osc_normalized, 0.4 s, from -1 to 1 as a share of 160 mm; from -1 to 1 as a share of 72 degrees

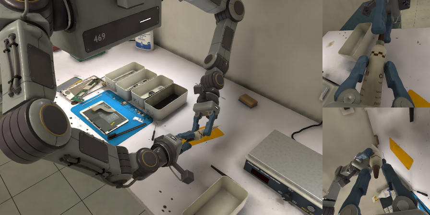R 305 -2 129, 4 96 -27, -4 -27 -96, 22. L 304 68 116, 37 -82 -43, -84 -10 -53, 29. Base. Camera 592 -441 658, -52 59 -62, 75 66 0

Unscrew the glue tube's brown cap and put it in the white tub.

[0.001, 0.013, -0.003, -0.002, 0.066, -0.014, 0.84, 0.000, 0.000, 0.000, 0.000, 0.000, 0.000, 0.33, 0.000, 0.000, 0.000]
